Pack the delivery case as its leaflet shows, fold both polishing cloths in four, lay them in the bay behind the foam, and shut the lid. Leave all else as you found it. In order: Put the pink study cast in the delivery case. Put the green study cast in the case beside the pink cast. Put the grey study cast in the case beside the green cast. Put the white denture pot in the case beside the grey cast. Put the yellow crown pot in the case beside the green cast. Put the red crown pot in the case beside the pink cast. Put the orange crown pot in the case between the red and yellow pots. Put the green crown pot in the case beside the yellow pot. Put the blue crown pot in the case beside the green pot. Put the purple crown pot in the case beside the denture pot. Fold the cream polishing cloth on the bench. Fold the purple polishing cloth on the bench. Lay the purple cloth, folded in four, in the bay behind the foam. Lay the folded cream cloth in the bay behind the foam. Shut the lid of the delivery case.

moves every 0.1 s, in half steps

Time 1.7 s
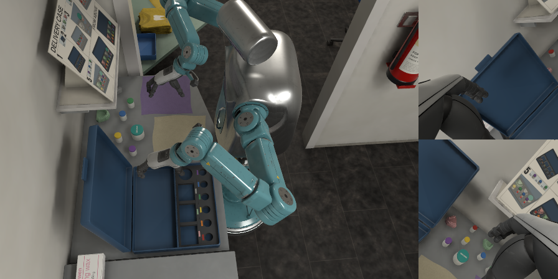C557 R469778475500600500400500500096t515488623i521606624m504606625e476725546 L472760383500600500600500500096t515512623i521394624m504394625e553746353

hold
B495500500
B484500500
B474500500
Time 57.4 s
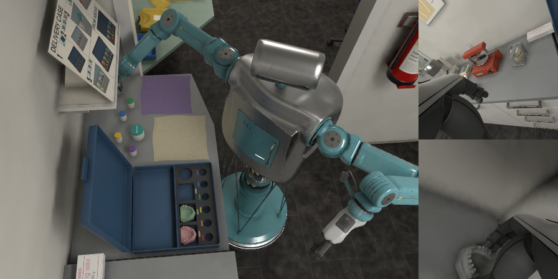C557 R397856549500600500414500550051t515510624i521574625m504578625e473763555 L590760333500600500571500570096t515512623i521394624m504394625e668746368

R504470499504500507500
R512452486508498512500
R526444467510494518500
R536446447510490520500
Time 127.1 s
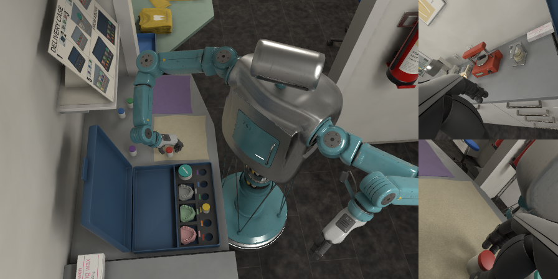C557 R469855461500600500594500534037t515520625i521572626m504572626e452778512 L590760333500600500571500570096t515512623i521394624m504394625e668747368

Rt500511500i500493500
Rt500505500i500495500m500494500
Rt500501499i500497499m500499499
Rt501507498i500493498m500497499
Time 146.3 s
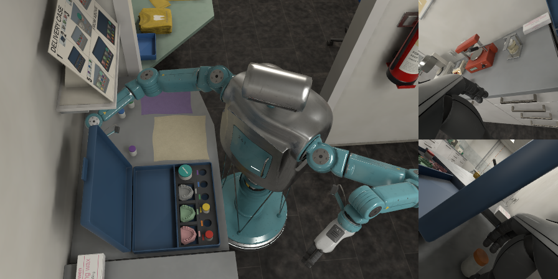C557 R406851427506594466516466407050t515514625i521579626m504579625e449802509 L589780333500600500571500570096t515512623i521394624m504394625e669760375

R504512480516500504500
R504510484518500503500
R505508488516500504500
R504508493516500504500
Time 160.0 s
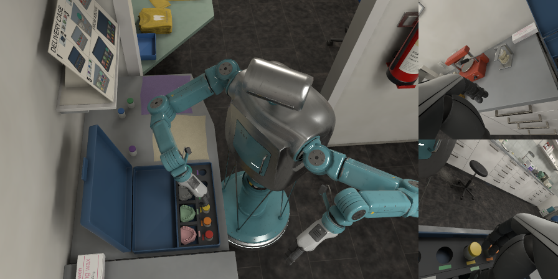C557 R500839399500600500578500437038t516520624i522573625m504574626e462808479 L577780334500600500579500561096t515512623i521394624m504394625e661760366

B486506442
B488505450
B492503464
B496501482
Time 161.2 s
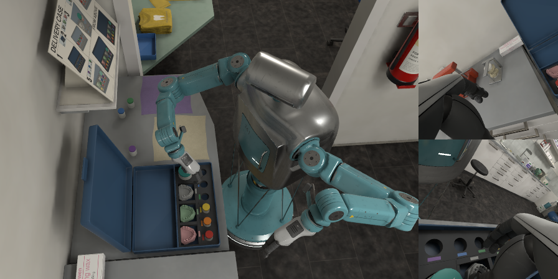C557 R492839425500600500577500436048t515516624i521579625m504579626e470808505 L562780337500600500588500548096t515512623i521394624m504394625e650760355

R467502590500466500500
R465502590502464499500
R465502590502464499500
R463502591502466499500
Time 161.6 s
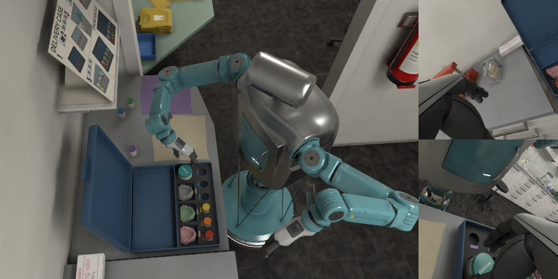C557 R485839444500600499591500458050t515515624i521579625m504579626e470807518 L562780337500600500588500548096t515512623i521394624m504394625e650760355

R463502591502466499500
R463504591502466499500
R462506589502466499500
R460508589501466498500
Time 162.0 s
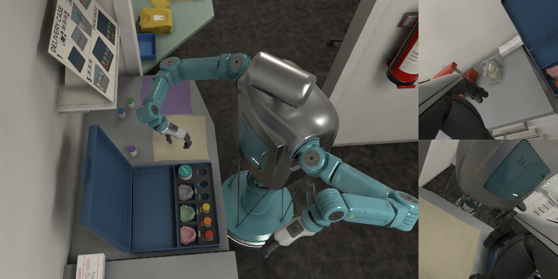C557 R477840463501600500598499481050t515515624i521579625m504579626e471805529 L562780337500600500588500548096t515512623i521394624m504394625e650760355

R460510589501468496500e505482544
R460514589502468493500e503468545
R462518587502468493500e501456539
R462518587501470491500e502454535
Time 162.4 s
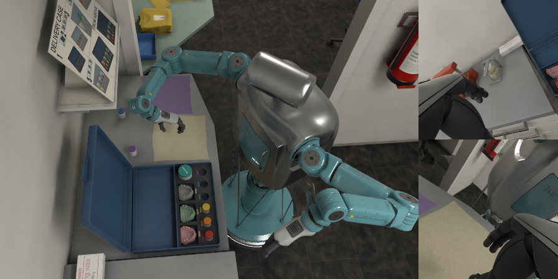C557 R469843482506600500600494504050t515515624i521579625m504579626e472799539 L562779337500600500588500548096t515512623i521394624m504394625e650760355

R460518588501470491500e499458525
R457518586501468491500e500462519
R452516584502466493500e496464507
R447512581504466493500e496464499
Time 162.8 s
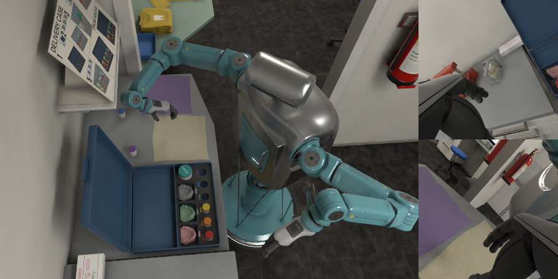C557 R460847500512599503595488527050t515515624i521579625m504579626e472790543 L562780337500600500588500548096t515512623i521394624m504394625e650760355

R444508578504464493500e493466492
R439504575505462494500e488462481
R434504570505462494500e487460472
R428502566505464496500e485468463
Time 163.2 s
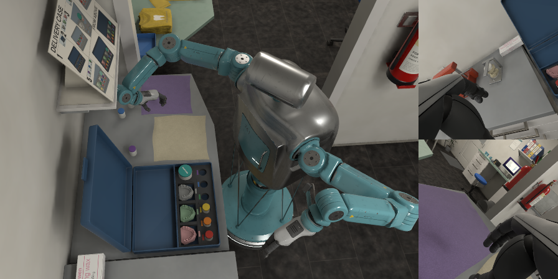C557 R448848517516598509584481551050t515515624i521579625m504579626e470783540 L562780337500600500588500548096t515512623i521394624m504394625e650760355

R423502555505464496500e486480454
R417500544504466499500e483492445
R410498527501470502500
R408496513499476504500
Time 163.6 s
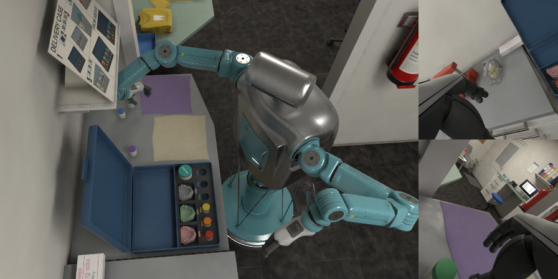C557 R430848526515598513571480568050t515515624i521579625m504579626e467781529 L562780337500600500588500548096t515512623i521394624m504394625e650760355

R424496504498484507500
R448496499498490507500
R472500498
hold
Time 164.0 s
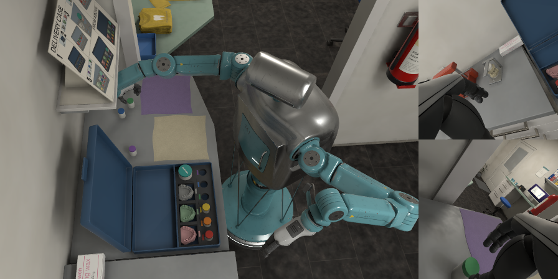C557 R421847526512598513567482572050t515515624i521579625m504579626e465785517 L562780337500600500588500548096t515512623i521394624m504394625e650760355

R498502499
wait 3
R499500498
hold
R499500498
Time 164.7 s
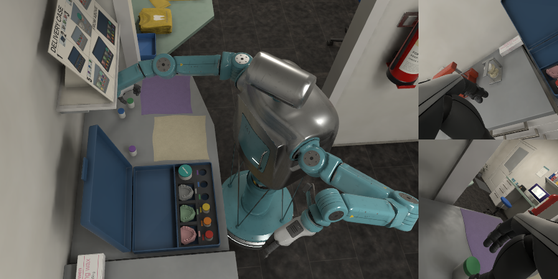C557 R420847526512598513567483572050t515515624i521579625m504579626e465785516 L562780337500600500588500548096t515512623i521394624m504394625e650760355

hold
hold
hold
R496504501497500503500
R495510504493500504500
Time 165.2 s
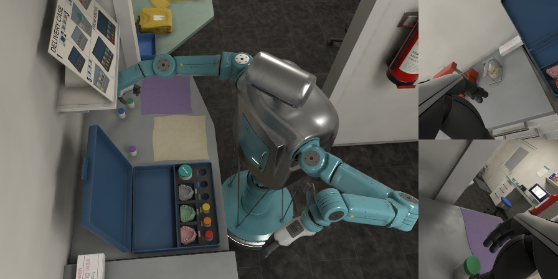C557 R420847526511599513567483572050t515515624i521579625m504579626e465785516 L562780337500600500588500548096t515512623i521394624m504394625e650760355

R495516506492500507500
R497520505490500509500
R499522502489500512500
R501524502488500510500
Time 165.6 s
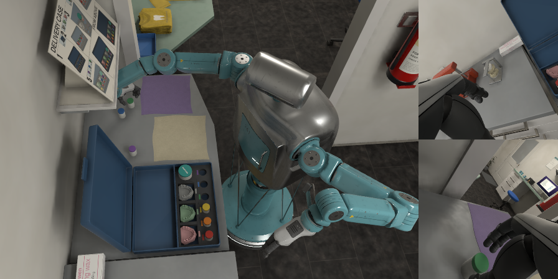C557 R419851526504600505568493573050t515515624i521579625m504579626e466784523 L562780337500600500588500548096t515512623i521394624m504394625e650760355

R501520502490500507500
R501514502494500506500
R500506500497500503500
hold
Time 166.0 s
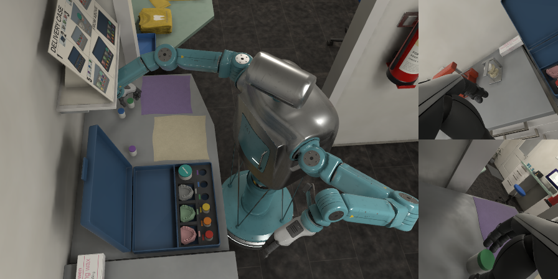C557 R419854527500600500568500573050t515515624i521579625m504579626e466784527 L562780337500600500588500548096t515512623i521394624m504394625e650760355

hold
Rt500507500i500495500m500494500
Rt500513500i500489500m500488500
Rt500513500i500488500m500487500
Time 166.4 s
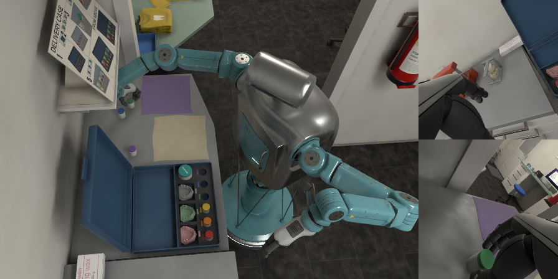C557 R419854526500600500568500573033t515523625i521572625m504571626e466784527 L562780337500600500588500548096t515512623i521394624m504394625e650760355

Rt500503500i500495500m500499499
Rt500505499i500497499m500498499
Rt500511497i500493498m500496498
Rt501518495i500489497m500491498
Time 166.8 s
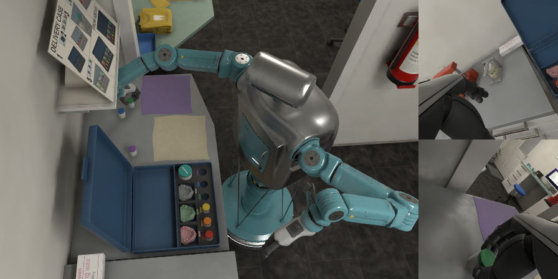C557 R419854526500600500568500573024t515528624i521567625m504568625e466784527 L562780337500600500588500548096t515512623i521394624m504394625e650760355

Ri500489497
hold
hold
Rt502516495
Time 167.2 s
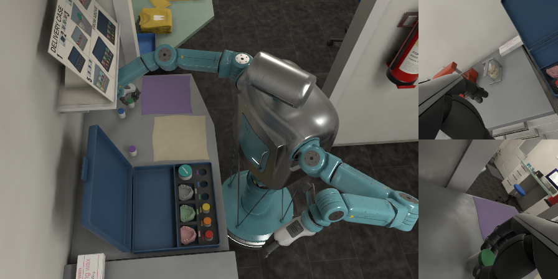C557 R419854526500600500568500573023t515529624i522566625m504567625e466784527 L562780337500600500588500548096t515512623i521394624m504394625e650760355

hold
hold
hold
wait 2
R504484501503500497500
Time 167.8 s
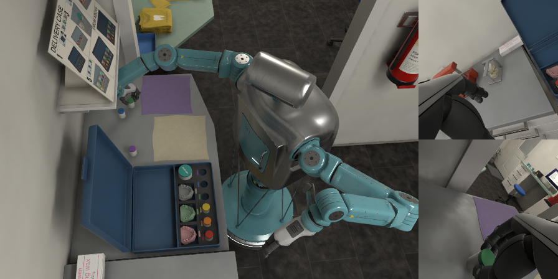C557 R419854526500600500568500573022t516529624i522567625m504567625e466784527 L562780337500600500588500548096t515512623i521394624m504394625e650760355

R512468498508500493500
R534466496513498488500
R558474493516496485500
R572484491513492488500
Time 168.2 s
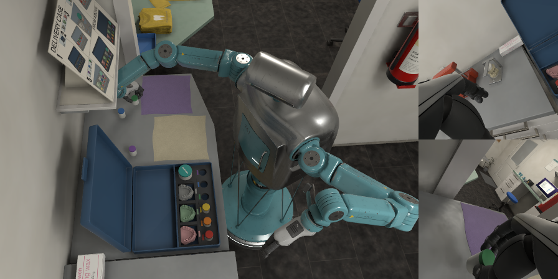C557 R426848526508599509567488574022t516529624i522566624m504567625e467780530 L562780337500600500588500548096t515512623i521394624m504394625e650760355

R576490487508490491500
R575494479505488494500
R572496470501486498500
R569496460498484501500e508484520
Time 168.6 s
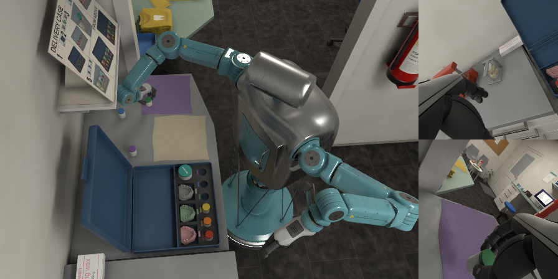C557 R440847523510599514560483578022t516529624i522566624m504567625e469777539 L562780337500600500588500548096t515512623i521394624m504394625e650760355

R565498453496484501500
R561498446496482499500
R557500441498482499500t500515496m501493498
R555498439498480501500
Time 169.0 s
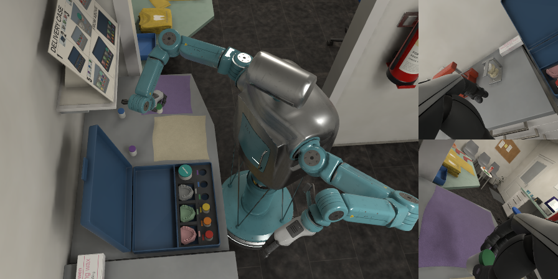C557 R453846512507599513550485586022t516529624i522566624m504567625e469775538 L562780337500600500588500548096t515512623i521394624m504394625e650760355

R553496440496478501500
R548492437494478500500
R543490437494478500500e489486457
R541486435492478500500e491470444
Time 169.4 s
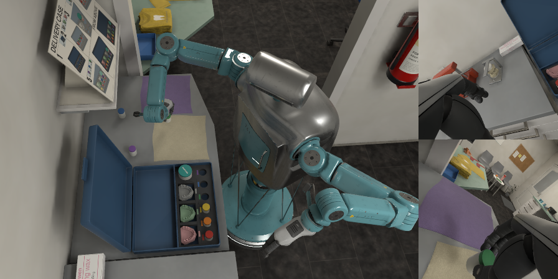C557 R465845497504599511533489594022t515529624i522566624m505567625e467773530 L562780337500600500588500548096t515512623i521394624m504394625e650760355

R540482433492476500500e494466445
R538482432492476500500e495476443
R534484433492476500500e496484447
R531482430490476501500e500482439
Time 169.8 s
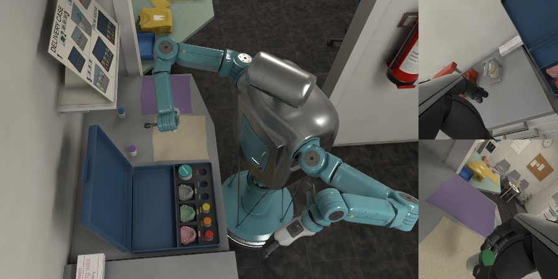C557 R473841483501600506516494598022t515529624i522566624m505567625e466768518 L562780337500600500588500548096t515512623i521394624m504394625e650760355

R533482429492476500500e505470434
R533484431494476500500e509470428
R533488431494476500500e511480432
R533490431496474499500
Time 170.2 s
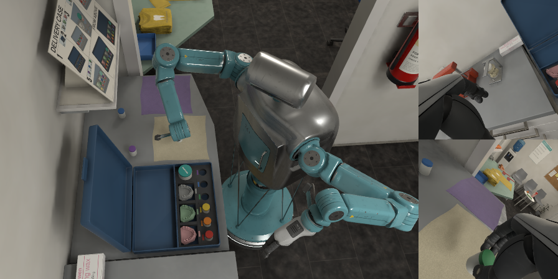C557 R480838468500600501498499600022t515529624i522566624m505567625e467762503 L562780337500600500588500548096t515512623i521394624m504394625e650760355

R533492431498474499500
R535492429500474500500e526480419
R537492428500472500500e534474419
R537492428498472501500e532484427
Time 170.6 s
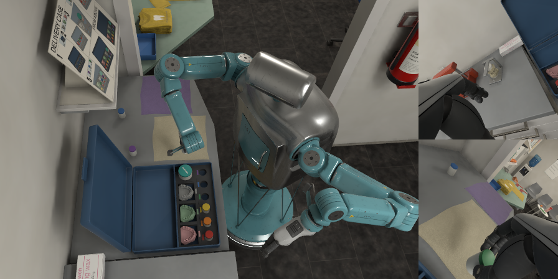C557 R487836452500600501479499598022t515529624i522566624m505567625e472759487 L562780337500600500588500548096t515512623i521394624m504394625e650760355

R535494431498472501500e530498434
R533494431500472500500t502515496m500492497e533502436
R535496429500472500500
R535496429500472500500e529524445
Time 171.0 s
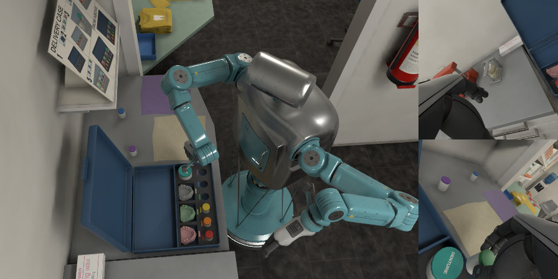C557 R494835437500600501459499591022t516529624i522566624m504567625e480759472 L562780337500600500588500548096t515512623i521394624m504394625e650760355

R533498429498474499500e524544449
R530500428498478499500e525554451
R528504427498480501500t500516495i499493499m501491497e532554448
R527510425498480501500e537554451
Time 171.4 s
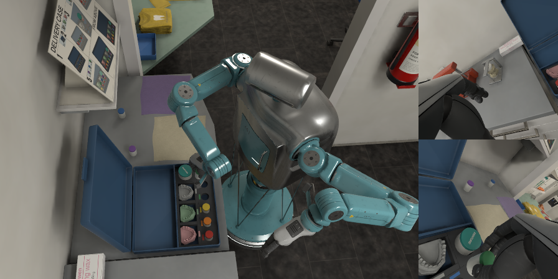C557 R501835422500600500444500583021t517529624i521564624m504567625e485770462 L562780337500600500588500548096t515512623i521394624m504394625e650760355

R527520429498482501500e544546451
R526536442498488501500e544542457
R525548457499494502500e538548467
R518548476e527544479
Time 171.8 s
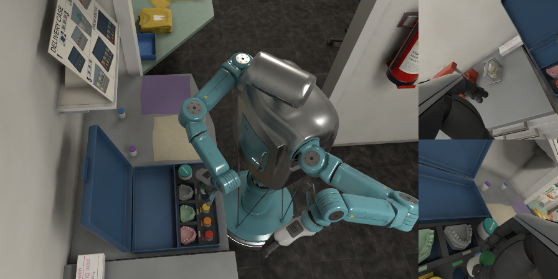C557 R506842409500600500437500577021t517529624i521564625m505567625e494780452 L562780337500600500588500548096t515512623i521394624m504394625e650760355

R510538491t500515496e512534492
R502522499e502520499
R500508500
Rt499514496i499494498
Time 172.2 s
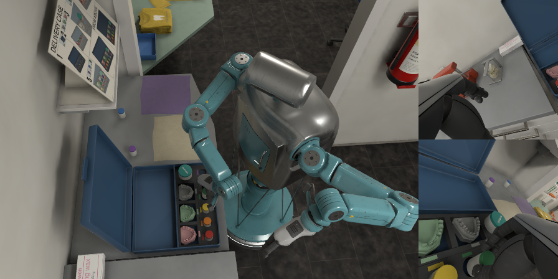C557 R507847408500600500436500577021t517529624i521564625m505567625e496785451 L562780337500600500588500548096t515512623i521394624m504394625e650760355

Ri499495498m500492497
Rt499513497
hold
R498502501
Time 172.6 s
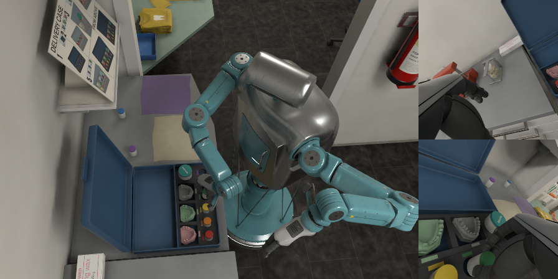C557 R508847408500600500436500577021t516529624i521564624m504567625e496784451 L562780337500600500588500548096t515512623i521394624m504394625e650760355

R494504502t500514496
R495506504
R497506503t500513496i500496499
R498508501
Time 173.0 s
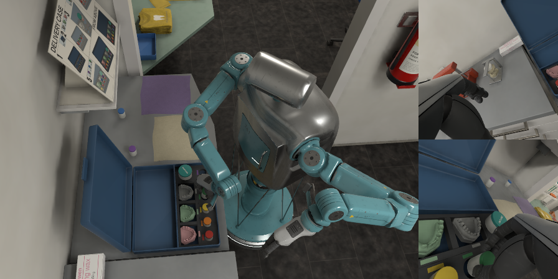C557 R507848408500600500436500577021t516529624i521564624m504567625e495785452 L562780337500600500588500548096t515512623i521394624m504394625e650760355

R498510499
R500512500e499516502
R500500500t500515496i499495499e500500500
Rt500516495
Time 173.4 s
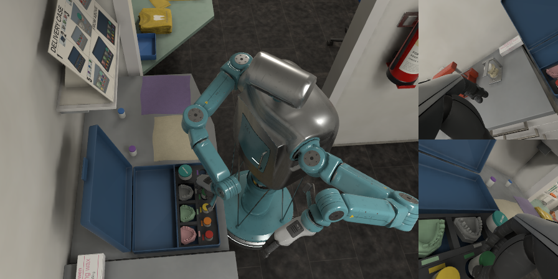C557 R506849408500600500436500577021t516528624i521563624m504566624e495786452 L562780337500600500588500548096t515512623i521394624m504394625e650760355

hold
Rm501492497
hold
hold
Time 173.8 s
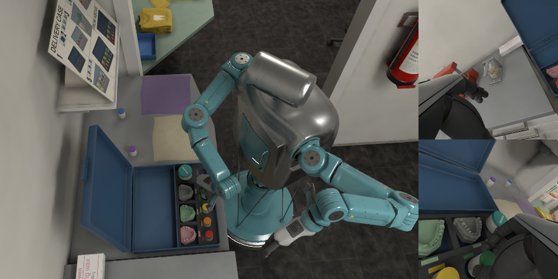C557 R506849408500600500436500577021t516529624i521564625m504567625e496785452 L562780337500600500588500548096t515512623i521394624m504394625e650760355

hold
R502500499
R501498498
R501498496
hold
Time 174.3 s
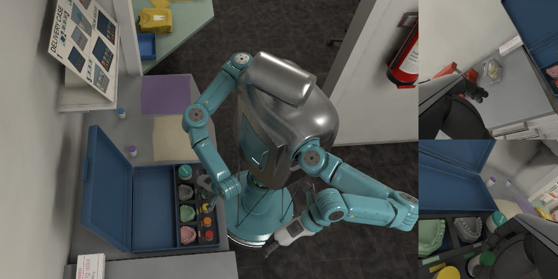C557 R507848408500600500436500577021t516529624i521564625m504567625e496785452 L562780337500600500588500548096t515512623i521394624m504394625e650760355

R499502498
R499504498
R500506500
R500506500e499512502
